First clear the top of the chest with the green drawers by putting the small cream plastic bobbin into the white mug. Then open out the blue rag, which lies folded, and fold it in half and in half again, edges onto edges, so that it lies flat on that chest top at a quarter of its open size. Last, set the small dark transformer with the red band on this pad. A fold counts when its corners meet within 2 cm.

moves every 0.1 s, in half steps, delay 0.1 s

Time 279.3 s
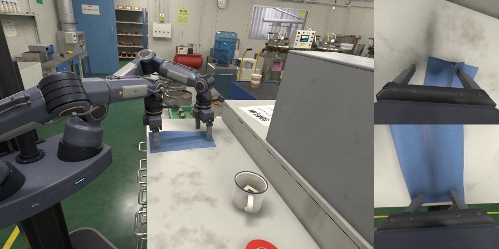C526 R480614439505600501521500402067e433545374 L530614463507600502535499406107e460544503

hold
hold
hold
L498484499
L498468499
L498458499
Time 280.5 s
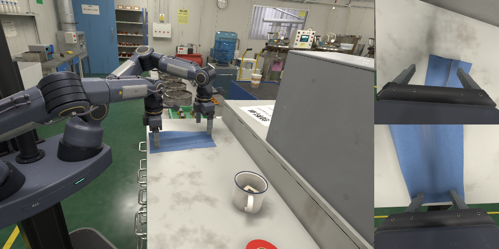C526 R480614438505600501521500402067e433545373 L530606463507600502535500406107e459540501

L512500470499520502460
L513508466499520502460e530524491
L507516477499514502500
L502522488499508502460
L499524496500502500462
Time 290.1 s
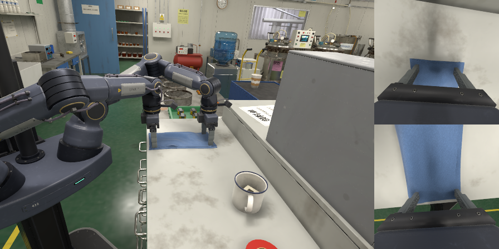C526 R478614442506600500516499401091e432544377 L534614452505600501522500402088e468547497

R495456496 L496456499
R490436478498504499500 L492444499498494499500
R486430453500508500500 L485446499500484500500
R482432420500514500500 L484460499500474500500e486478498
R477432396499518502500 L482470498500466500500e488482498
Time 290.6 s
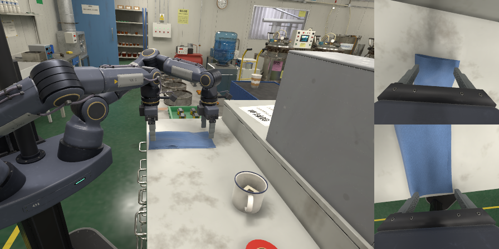C526 R476602435505600499512499401091e428534369 L533604452505600501529499404089e465540496

R474432382501520503500e469448397 L479476499497460501500
R472432379501522503500e462452399 L477474499497460501500
R473434377499522504500e455456405 L473476499499460502500
R472438386499520504500e451462419 L470480501500460500500
R476450393501518504500 L468484500500456500500
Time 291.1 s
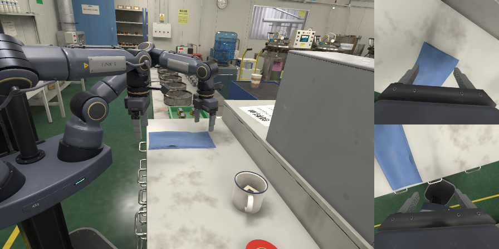C526 R471586408504600499495499400091e420523347 L528598452504600501557499418089e461535495

R479462405501516503500 L462486500497450501500
R481470412499516502500 L458488499497442501500
R479476415499514502500 L454490500497438501500
R479480415499514502500 L450492498497436501500e459462489
R480482413499516502500 L448492500497436503500
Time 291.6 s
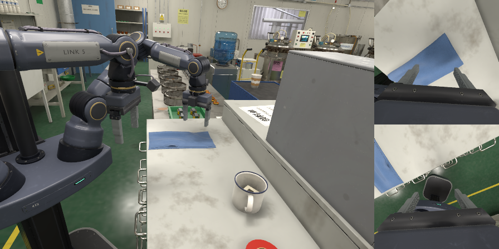C526 R466576381501600499479499402091e404515328 L517595452503600501591498460089e449523493

R481482416499516502500e461494460 L448494500497436503500
R481482418501514503500 L449494500499438502500
R483486431501510503500 L456494498499448502500
R486490451499508502500 L467494498499464502500
R494494475 L481498500497480501500
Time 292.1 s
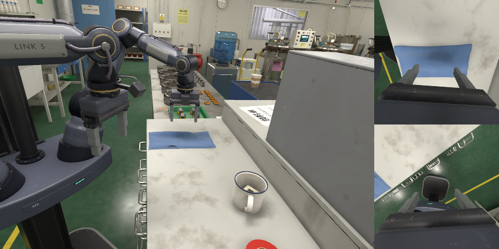C526 R462572360500600500468500405091e394513320 L505593451501600501599499511089e438512486

hold
L498498499500500500500
L498498499
hold
hold
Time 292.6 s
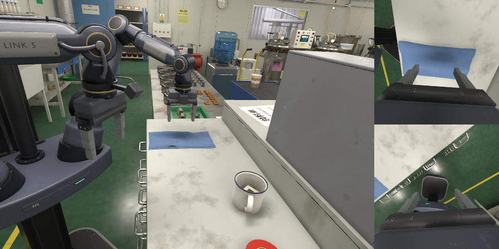C526 R462571358499600499466499406091e394513320 L504593451500600500599500517089e437512485

hold
L496498501
hold
L496498501
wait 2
L497522510500500500477
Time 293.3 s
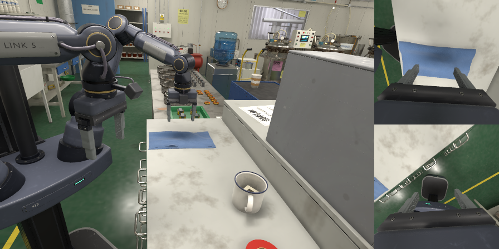C526 R462571358499600499466499406091e394513320 L504593452500600500599500517089e437511485

L496546518
L498558520
L498558518
L496552511
L496542505e517522520
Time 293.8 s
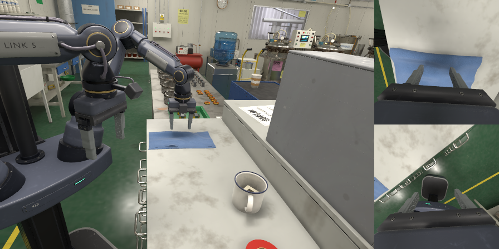C526 R462571358499600499466499406091e394513320 L504608456500600500599500517066e441517490

L497534501
L497532501
L497520501
hold
L496498499
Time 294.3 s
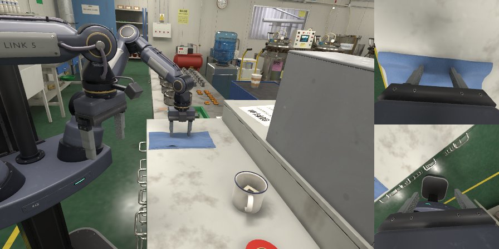C526 R462571358499600499466499406091e394513320 L504614456500600500599500517066e444520493

hold
hold
L498500499
L498502499
L498504499
hold
L496506499
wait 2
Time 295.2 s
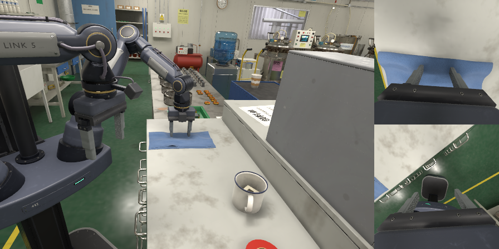C526 R462571358499600499466499406091e394513320 L504614456500600500599500517066e445520493

L498504499498502499490
L498504499498502499490
L498504499500500500490
hold
L496504501500500500490
L496504499500500500490
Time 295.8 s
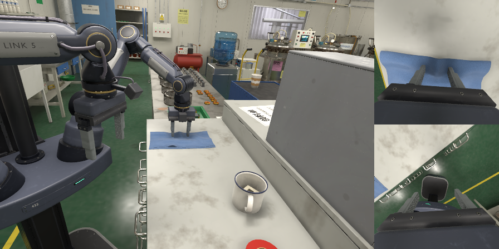C526 R462571358499600499466499406091e394513320 L504614456500600500599500516056e445520493

L496504499500500500490
L496504501500500500490
L496504501498500499490
L497506501500500500490
L497504501500500500490
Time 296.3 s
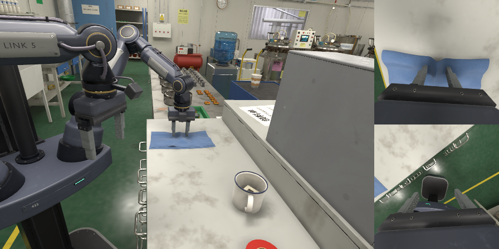C526 R462571358499600499466499406091e394513320 L504614456500600500599500516038e445520493

L496504501500500500490
L496506501500500500490
L496504501500500500490
L496504501500500500490
L496506501500500500490
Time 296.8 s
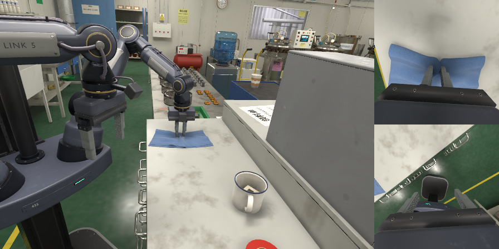C526 R462571358499600499466499406091e394513320 L504614456500600500599500516019e445520493

L496504501500500500490
L497504501500500500495
L497506501500500500495
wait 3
L496504501
hold
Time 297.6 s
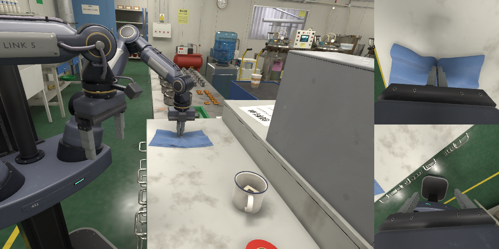C526 R462571358499600499466499406091e394513320 L504614456500600500599500516003e445520493

hold
L496490501
L496474501
L497462501
L498460499
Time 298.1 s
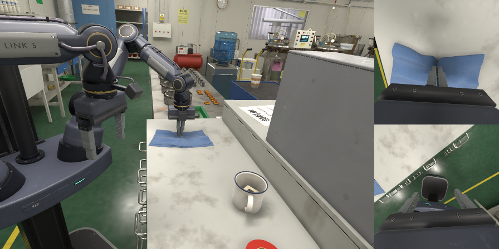C526 R462571358499600499466499406091e394513320 L504611456500600500599500516003e442518491

L498460499
L496460499
L496462501
L496466499e487490494
L498478499
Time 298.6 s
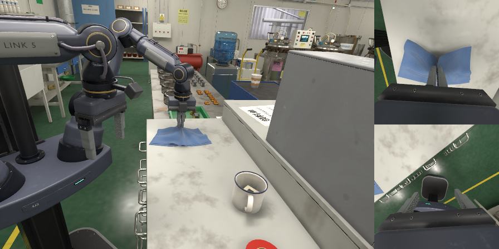C526 R462571358499600499466499406091e394513320 L504601456500600500599500516003e438513487

hold
hold
hold
hold
L499482496492500498500
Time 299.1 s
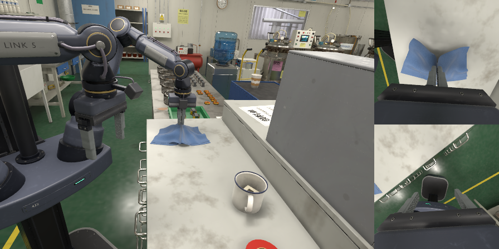C526 R462571358499600499466499406091e394513320 L504600456500600500599500516003e438513488

L502468492486500498500
L502460492482498496500
L503460490482500496500
L503460490484500497500
L506462489484500497500
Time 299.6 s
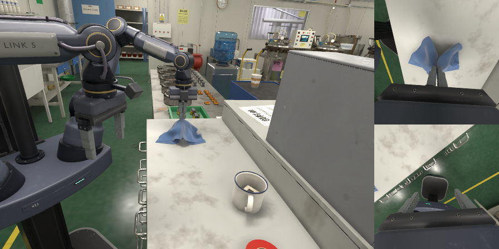C526 R462571358499600499466499406091e394513320 L506590454503599486599499516003e433514490

L508462490484500497500
L508464490485500499500
L507466492487500500500
L507470492488500498500
L502480494
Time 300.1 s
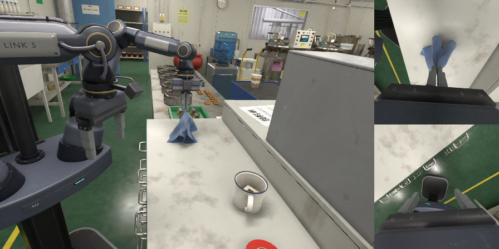C526 R462571358499600499466499406091e394513320 L508582452504596474599500516003e432517494

hold
hold
hold
L497498501
hold
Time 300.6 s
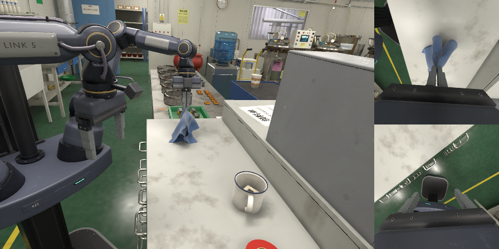C526 R462571358499600499466499406091e394513320 L509581452505596473599500516003e432517494

hold
hold
L496498499
hold
hold
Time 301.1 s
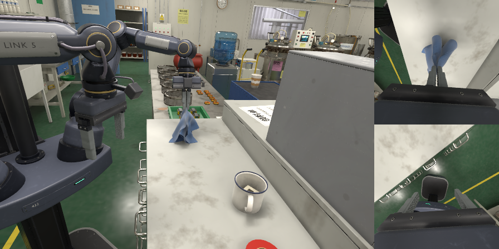C526 R462571358499600499466499406091e394513320 L509581452505596473599500516003e432517494

hold
hold
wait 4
L497500516496500499500
L498504533494500498500
L496508543494500500500
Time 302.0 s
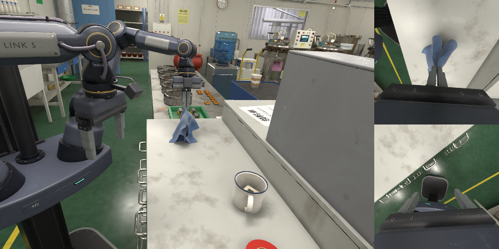C526 R462571358499600499466499406091e394513320 L509581454505596472599500516003e431518496

L496510543494502500500
L498516544
L498520544496500499500
L499524542494498498500
L500528538494500498500
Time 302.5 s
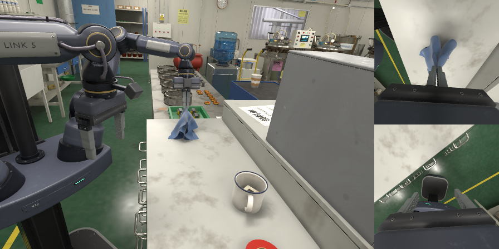C526 R462571358499600499466499406091e394513320 L509586465505594467599500516003e429525503

L500534534494500498500
L500538532494500498500
L499538529494500498500
L499538527492500499500
L499536523
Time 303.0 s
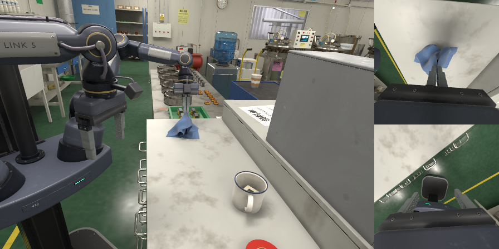C526 R462571358499600499466499406091e394513320 L509594473506592462599500516003e429531508

L500534519496500499500
L499532515496500499500
L498534514496500499500
L498532512496500499500
L497530510
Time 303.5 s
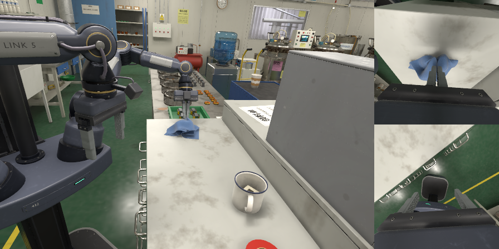C526 R462571358499600499466499406091e394513320 L510605479507590457599500515003e429539513

L498516506
L497504501
hold
hold
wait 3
R506502521501492496469
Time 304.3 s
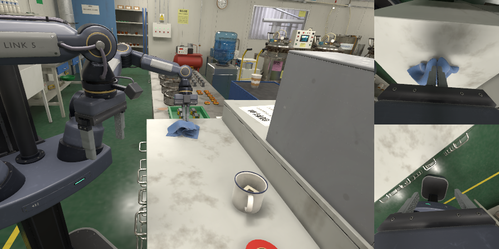C526 R462571358499600499466499406091e394513320 L510608480507590456599500516003e429541514

R518506548502480492500
R533512578502468486500
R542516596504460482500e554520528
R548518610504454480500
R549516613506454481500 L496498499
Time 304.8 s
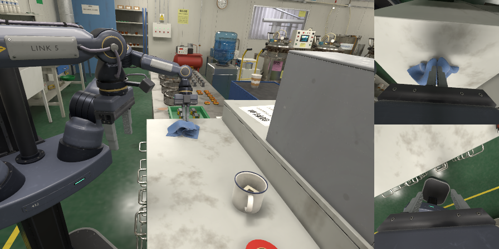C526 R470574376509600502491503400060e405517326 L510608480507590457599500516003e429541514

R547518614506454481500
R545520614504454480500e557530550
R542524617504454480500e558534555
R535526611506460483500e551534557
R531530611505462485500e547534562
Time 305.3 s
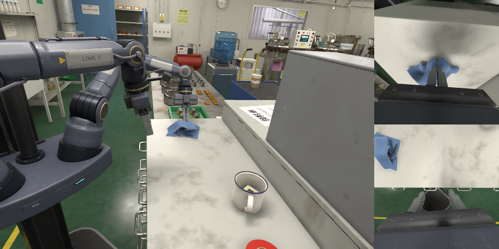C526 R482580406521597513533506406060e419525340 L510608480507590457599500516003e429541514

R526530607505466485500e542534564
R521532608504468487500e540536566
R521536610504468487500e536540571
R519534603502470486500e529540571
R518530592502472486500
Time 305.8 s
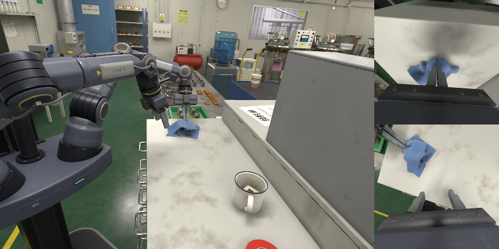C526 R488589435526594524560503420060e429534358 L510608480507590457599500516003e429540514

R514522574504478489500
R508514547502486492500
R501506521
hold
hold
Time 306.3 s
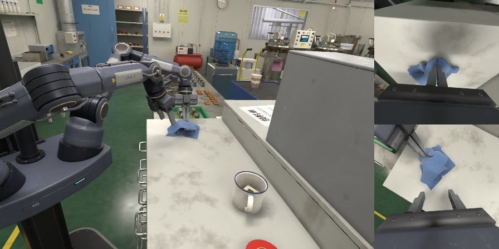C526 R491594449529591529571500429060e431539366 L510608480507590456599500516003e429540514

hold
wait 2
R499498497
hold
hold
R498498499
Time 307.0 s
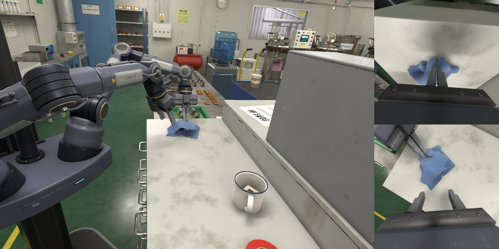C526 R491594449529591529571500429060e431539366 L510608480507590456599500516003e429540514

hold
R501498498
R521500492504506495500
R547500486506510489500
R570502479508516484500
R578504479511518480500
